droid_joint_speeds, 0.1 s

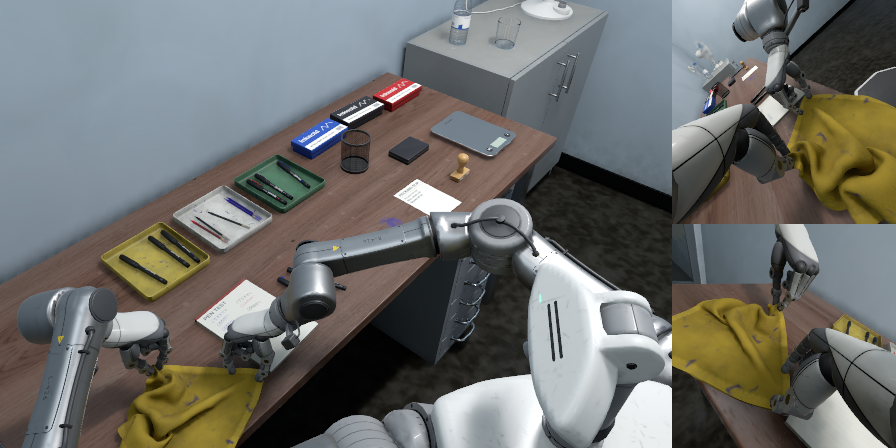R joints 104 -6 -88 66 -81 34 -151, 371 417 18, -22 11 -97, 37 93 2, 23, tips 14 24 134, 17 78 135, 7 47 80, -11 44 71. L joints -34 76 49 113 116 -84 -47, 357 576 68, 0 -1 -100, -57 82 -1, 0, tips 17 -43 133, 18 -60 134, 7 -49 68, -11 -46 61. Torso joints 516. Camera -266 318 935, 75 -8 -65, -8 -100 3

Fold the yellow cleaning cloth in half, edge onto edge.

[0.00, 0.00, 0.00, 0.00, 0.00, 0.00, 0.00, 0.80, 0.001, 0.028, -0.005, 0.001, -0.024, -0.005, 0.000, 0.000, 0.000, 0.000, 0.000, 0.000, 0.00, 0.00, 0.00, 0.00, 0.00, 0.00, 0.00, 1.00, 0.000, 0.000, 0.000, 0.000, 0.000, 0.000, 0.000, 0.000, 0.000, 0.000, 0.000, 0.000, 0.000]
